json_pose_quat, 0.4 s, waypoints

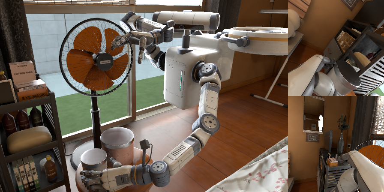R 405 38 718, 72 27 -64, 67 -52 53, 96, tips 15 -12 123, 21 103 125, 4 106 125, -13 107 121, -28 104 102. L 622 197 371, 13 -95 -28, -99 -13 -3, 96, tips 15 11 123, 21 -106 124, 4 -104 126, -13 -105 121, -28 -104 103. Camera 829 762 885, -53 -75 -39, -82 57 1
{"right": {"position": [0.405, 0.038, 0.718], "rotation": [0.082, 0.767, 0.482, 0.415], "gripper": 0.096, "thumb": [0.015, -0.012, 0.123], "index": [0.021, 0.103, 0.125], "middle": [0.004, 0.106, 0.125], "ring": [-0.013, 0.107, 0.121], "little": [-0.028, 0.104, 0.102]}, "left": {"position": [0.622, 0.197, 0.371], "rotation": [0.389, 0.595, -0.534, 0.458], "gripper": 0.096, "thumb": [0.015, 0.011, 0.123], "index": [0.021, -0.106, 0.124], "middle": [0.004, -0.104, 0.126], "ring": [-0.013, -0.105, 0.121], "little": [-0.028, -0.104, 0.103]}}

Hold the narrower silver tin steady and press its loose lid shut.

{"right": {"thumb": [0.015, -0.013, 0.123], "index": [0.021, 0.106, 0.124], "ring": [-0.012, 0.107, 0.121]}, "left": {"position": [0.612, 0.247, 0.402], "rotation": [0.389, 0.594, -0.534, 0.458], "index": [0.021, -0.105, 0.125], "little": [-0.028, -0.104, 0.102]}}
